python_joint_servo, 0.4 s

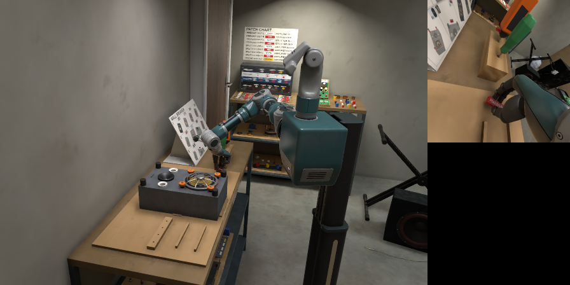R joints 80 90 -111 109 63 -94 157, 284 -512 42, 0 0 -100, -66 -75 0, 11, tips 15 33 124, 24 58 126, 7 58 125, -10 42 56, -22 41 51. Torso joints 760. Base. Camera 469 1100 836, -9 -92 -37, -100 8 2
arm.servo_j([1.395, 1.571, -1.942, 1.901, 1.103, -1.647, 2.741])
arm.gripper.move(0.011)
arm.move_thumb(0.015, 0.033, 0.124)
arm.move_index(0.024, 0.058, 0.126)
arm.move_middle(0.007, 0.058, 0.125)
arm.move_ring(-0.010, 0.042, 0.056)
arm.move_little(-0.022, 0.041, 0.051)
torso.move(0.760)
base.move(0.000, 0.000, 0.000)

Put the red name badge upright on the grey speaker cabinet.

arm.servo_j([1.406, 1.583, -1.924, 1.912, 1.107, -1.672, 2.726])
arm.gripper.move(0.000)
arm.move_thumb(0.017, 0.054, 0.117)
arm.move_index(0.022, 0.049, 0.122)
arm.move_middle(0.006, 0.048, 0.121)
arm.move_ring(-0.011, 0.043, 0.056)
arm.move_little(-0.021, 0.041, 0.051)
